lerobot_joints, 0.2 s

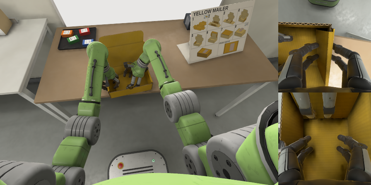R joints -7 4 71 18 66 -112 39, 553 -11 767, -5 49 -87, 99 11 0, 70, tips 18 -43 146, 18 43 146, -18 43 147, -18 -43 146. L joints -12 1 57 53 58 -144 -14, 531 98 778, 0 -2 -100, -12 99 -2, 27, tips 19 20 145, 18 -23 145, -18 -24 146, -18 20 145. Torso joints 595. Base. Camera 94 -9 1425, 49 -7 -87, -13 -99 0
{"right_j1.pos": -7.5, "right_j2.pos": 4.5, "right_j3.pos": 70.5, "right_j4.pos": 18.1, "right_j5.pos": 66.3, "right_j6.pos": -112.3, "right_j7.pos": 39.2, "right_grip.pos": 55, "right_thumb_x.pos": 18.1, "right_thumb_y.pos": -43.1, "right_thumb_z.pos": 146.2, "right_index_x.pos": 18.4, "right_index_y.pos": 42.7, "right_index_z.pos": 146.5, "right_middle_x.pos": -18.4, "right_middle_y.pos": 43.0, "right_middle_z.pos": 146.6, "right_ring_x.pos": -18.4, "right_ring_y.pos": -43.0, "right_ring_z.pos": 146.3, "left_j1.pos": -11.7, "left_j2.pos": 1.0, "left_j3.pos": 56.8, "left_j4.pos": 53.1, "left_j5.pos": 58.2, "left_j6.pos": -143.8, "left_j7.pos": -14.1, "left_grip.pos": 22, "left_thumb_x.pos": 18.7, "left_thumb_y.pos": 20.5, "left_thumb_z.pos": 145.0, "left_index_x.pos": 18.4, "left_index_y.pos": -22.8, "left_index_z.pos": 145.3, "left_middle_x.pos": -18.4, "left_middle_y.pos": -23.5, "left_middle_z.pos": 145.6, "left_ring_x.pos": -18.4, "left_ring_y.pos": 20.0, "left_ring_z.pos": 145.0, "t1.pos": 594.9, "forward.pos": 0.0, "left.pos": 0.0, "turn_left.pos": 0.0}

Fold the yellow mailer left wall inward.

{"right_j1.pos": -7.4, "right_j2.pos": 4.6, "right_j3.pos": 68.6, "right_j4.pos": 18.3, "right_j5.pos": 65.9, "right_j6.pos": -110.7, "right_j7.pos": 37.5, "right_grip.pos": 56, "right_thumb_x.pos": 18.1, "right_thumb_y.pos": -42.7, "right_thumb_z.pos": 146.2, "right_index_x.pos": 18.4, "right_index_y.pos": 42.4, "right_index_z.pos": 146.5, "right_middle_x.pos": -18.4, "right_middle_y.pos": 49.6, "right_middle_z.pos": 147.3, "right_ring_x.pos": -18.4, "right_ring_y.pos": -37.8, "right_ring_z.pos": 147.5, "left_j1.pos": -11.6, "left_j2.pos": 1.4, "left_j3.pos": 56.4, "left_j4.pos": 52.9, "left_j5.pos": 58.2, "left_j6.pos": -143.6, "left_j7.pos": -14.3, "left_grip.pos": 11, "left_thumb_x.pos": 18.7, "left_thumb_y.pos": 15.0, "left_thumb_z.pos": 144.0, "left_index_x.pos": 18.4, "left_index_y.pos": -13.8, "left_index_z.pos": 143.2, "left_middle_x.pos": -18.4, "left_middle_y.pos": -14.5, "left_middle_z.pos": 143.6, "left_ring_x.pos": -18.4, "left_ring_y.pos": 12.0, "left_ring_z.pos": 143.0, "t1.pos": 593.9, "forward.pos": 0.0, "left.pos": 0.0, "turn_left.pos": 0.0}
